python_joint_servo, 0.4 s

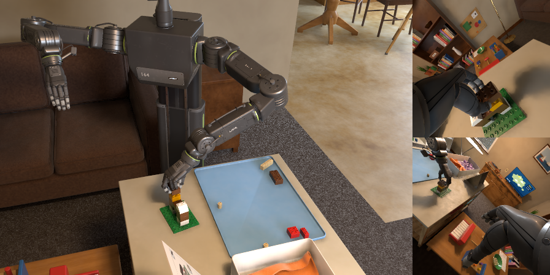R joints 116 75 -97 125 -84 64 -165, 441 -226 358, 0 0 -100, 79 61 0, 81, tips 13 -10 103, 18 89 104, 3 90 105, -11 90 102, -24 88 86. L joints 80 58 -105 107 75 -32 5, 502 180 112, 1 -1 -100, -66 75 -2, 26, tips 13 -21 104, 20 -59 105, 4 -59 105, -8 -33 52, -17 -32 46. Torso joints 769. Base. Camera 1500 553 1054, -80 -21 -57, -26 96 1
right.servo_j([2.017, 1.312, -1.701, 2.189, -1.462, 1.120, -2.879])
right.gripper.move(0.081)
right.move_thumb(0.013, -0.010, 0.103)
right.move_index(0.018, 0.089, 0.104)
right.move_middle(0.003, 0.090, 0.105)
right.move_ring(-0.011, 0.090, 0.102)
right.move_little(-0.024, 0.088, 0.086)
left.servo_j([1.404, 1.019, -1.831, 1.862, 1.311, -0.552, 0.079])
left.gripper.move(0.026)
left.move_thumb(0.013, -0.021, 0.104)
left.move_index(0.020, -0.059, 0.105)
left.move_middle(0.004, -0.059, 0.105)
left.move_ring(-0.008, -0.033, 0.052)
left.move_little(-0.017, -0.032, 0.046)
torso.move(0.769)
base.move(0.000, 0.000, 0.000)

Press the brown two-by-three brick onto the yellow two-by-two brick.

right.move_middle(0.003, 0.089, 0.105)
left.servo_j([1.402, 1.014, -1.832, 1.856, 1.320, -0.550, 0.064])
left.gripper.move(0.011)
left.move_thumb(0.016, -0.049, 0.092)
left.move_index(0.018, -0.045, 0.101)
left.move_middle(0.005, -0.047, 0.100)
base.move(0.000, 0.000, -0.001)
